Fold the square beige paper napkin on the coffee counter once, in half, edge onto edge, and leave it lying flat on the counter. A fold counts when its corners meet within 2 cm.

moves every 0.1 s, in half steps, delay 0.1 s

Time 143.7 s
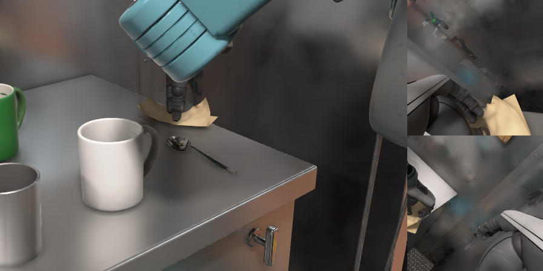C524 R541547505500600500429500571096t515488623i521606624m504606625e604554480 L490597498500600503507503400017t515469624i521437626m504437626e496538401

L498500501
hold
hold
L500488500
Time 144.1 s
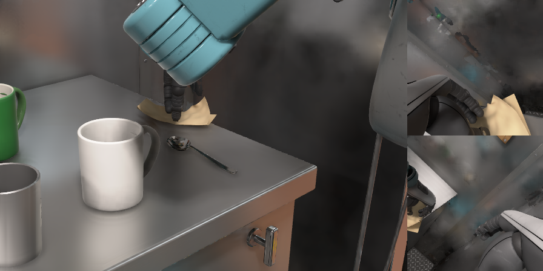C524 R541547505500600500429500571096t515488623i521606624m504606625e604554480 L490597498500600502510502400017t515469624i521437626m504437626e496538402

L502472499500502500500
L502452499503508501500
L502444499506514501500
L500460500504510499500
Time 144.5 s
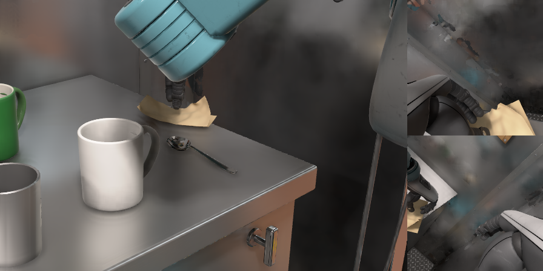C524 R541547505500600500429500571096t515488623i521606624m504606625e604554480 L490589498499600504504504400017t515469624i521437626m504437626e493536400

L500486500502504499500
hold
L500500500
L502500499500502500500t500498500i500503500m500503500
L505494497506514498500t500496500i500506500m500506500
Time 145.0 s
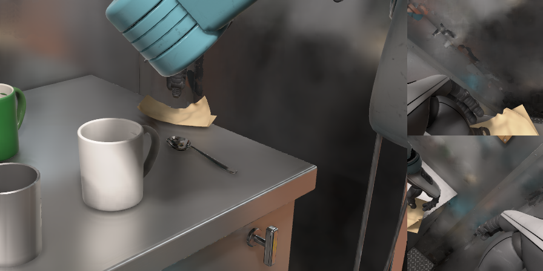C524 R541547505500600500429500571096t515488623i521606624m504606625e604554480 L490587498500600505503505400017t515469624i521437626m504437626e492535399

L508490494514528496500
L509488492516536494500t500496501i500506500m500506500
L512490492516536494500t500496501i500506500m500506500
L512492492516536492500t500496500i500506500m500506500
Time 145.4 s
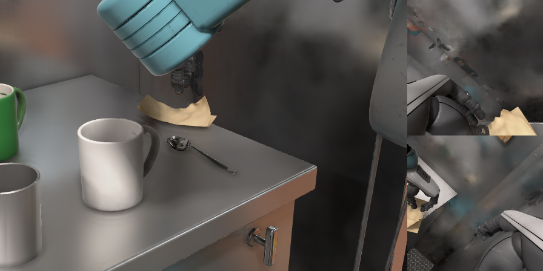C524 R541547505500600500429500571096t515488623i521606624m504606625e604554480 L492585497505599513483514403006t515465625i521444626m504444626e490533396

L512494492516536492500t500494499i500505499m500505499
L510498493516536494500t500496499i500502499m500501499
L513500494516536494500t501495499i500504499m500501499
L513502494517536493500t501492497i499506498m500502499
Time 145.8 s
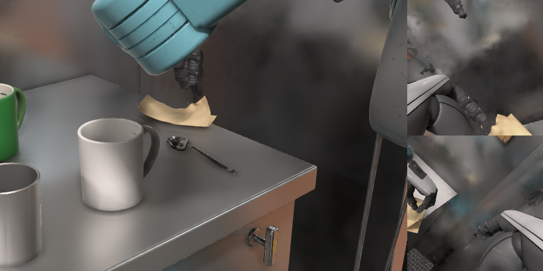C524 R541547505500600500429500571096t515488623i521606624m504606625e604554480 L495584495514596522460526412000t515460624i521449625m504449625e490534396

L511504495516536494500t501490497i499507498m500503499
L508506494514532496500t501494498i499505498
L507506496512526497500t501498499i500503499m500500501
L505504497508516497500
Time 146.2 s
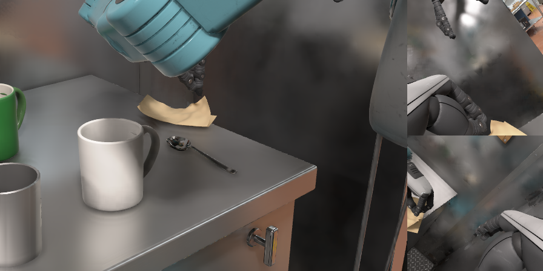C524 R541547505500600500429500571096t515488623i521606624m504606625e604554480 L497584494524593528442537428000t515459624i521449626m504450624e493535401

hold
Lm500500499
Li500502499
L501502502
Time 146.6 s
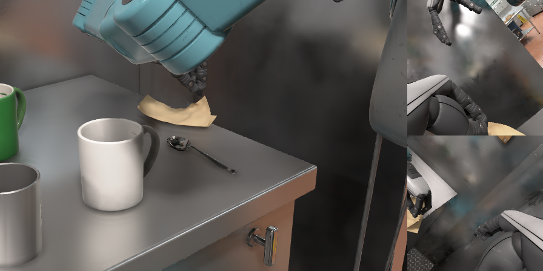C524 R541547505500600500430500571096t515488623i521606624m504606625e604554480 L498585494526592529438539432000t515459624i521450625m504450624e493535402

L500516500
L502532499
L502540499
L503540501
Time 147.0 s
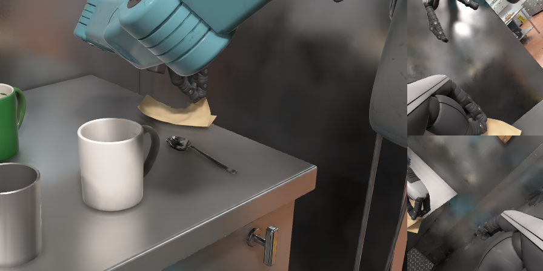C524 R541547505500600500430500571096t515488623i521606624m504606625e604554480 L498590494526592529438539432000t515459624i521449625m504450624e495536404

L503536501i499503499
L503528501
L501518502
L501512502t501493498i500505498m500502500
